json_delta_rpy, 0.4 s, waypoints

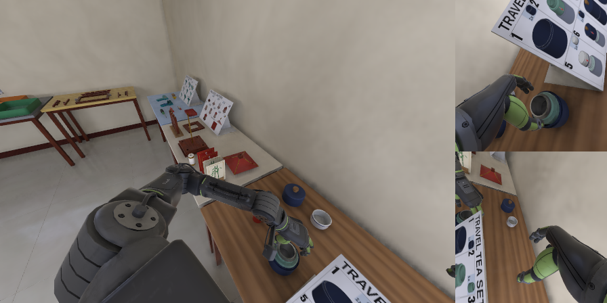R 414 -227 332, 3 1 -100, 84 55 2, 83, tips 15 -2 125, 24 95 126, 7 96 126, -10 40 66, -22 39 59. L 375 54 127, 6 1 -100, -50 86 -2, 70, tips 15 -3 125, 24 -88 126, 6 -89 126, -10 -42 58, -22 -40 52. Base. Camera 85 59 693, 56 55 -61, 70 -72 0

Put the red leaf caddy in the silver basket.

{"right": {"position": {"x": -0.2, "y": 0.2, "z": 0.3}, "thumb": {"thumb_x": 0.0, "thumb_y": -0.6, "thumb_z": -0.1}, "index": {"index_x": 0.0, "index_y": 0.6, "index_z": -0.1}, "middle": {"middle_x": 0.0, "middle_y": 0.2, "middle_z": -0.1}, "ring": {"ring_x": -0.1, "ring_y": 0.0, "ring_z": -0.1}, "little": {"little_x": 0.2, "little_y": 0.0, "little_z": -0.3}}, "left": {"position": {"x": 29.8, "y": 62.7, "z": 33.2}, "rotation": {"roll": -0.9, "pitch": 0.5, "yaw": 11.9}, "grip": 0.75, "thumb": {"thumb_x": 0.1, "thumb_y": 0.4, "thumb_z": 0.0}, "index": {"index_x": 0.0, "index_y": -2.0, "index_z": 0.0}, "middle": {"middle_x": -0.1, "middle_y": -2.0, "middle_z": -0.1}, "ring": {"ring_x": 0.0, "ring_y": 1.5, "ring_z": 7.9}, "little": {"little_x": 0.8, "little_y": 1.0, "little_z": 5.2}}, "base": {"forward": 0.1, "left": 0.0, "turn_left": 0.0}}
